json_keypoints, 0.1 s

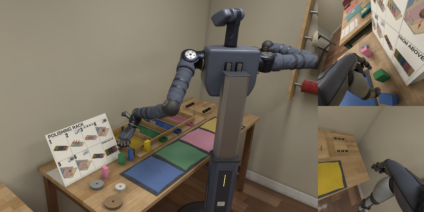R 420 -321 498, 0 0 -100, 100 0 0, 96, tips 15 -12 123, 21 106 124, 4 106 125, -13 107 122, -28 104 102. L -16 599 110, 1 1 -100, 76 -65 0, 37, tips 15 -11 124, 15 -82 126, 6 -43 74, -10 -40 66, -22 -39 59. Base. Camera -1539 505 1009, 92 -7 -38, -6 -100 4
{"right": {"points": [419.9, -320.7, 617.7, 361.9, -320.6, 497.7, 477.9, -320.6, 497.7], "thumb": [15.0, -12.0, 123.1], "index": [21.1, 105.7, 124.2], "middle": [4.0, 106.2, 125.3], "ring": [-12.5, 106.7, 121.6], "little": [-28.2, 104.4, 102.2]}, "left": {"points": [-17.0, 598.1, 229.8, 6.0, 581.0, 109.9, -37.2, 617.5, 109.7], "thumb": [15.4, -11.1, 124.2], "index": [15.3, -81.8, 125.6], "middle": [6.4, -43.4, 74.0], "ring": [-10.0, -39.9, 66.2], "little": [-21.5, -39.4, 59.3]}, "base": [0.0, 0.0, 0.000]}

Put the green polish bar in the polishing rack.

{"right": {"points": [419.8, -320.5, 617.5, 361.9, -320.5, 497.5, 477.9, -320.5, 497.5], "thumb": [14.9, -11.9, 123.1]}, "left": {"points": [-25.4, 612.1, 214.7, -3.4, 593.9, 94.8, -46.5, 630.5, 94.7], "thumb": [15.4, -10.7, 124.2], "index": [15.3, -82.0, 125.6], "middle": [6.4, -43.5, 73.7], "little": [-21.4, -39.4, 59.4]}, "base": [0.2, 0.0, 0.000]}
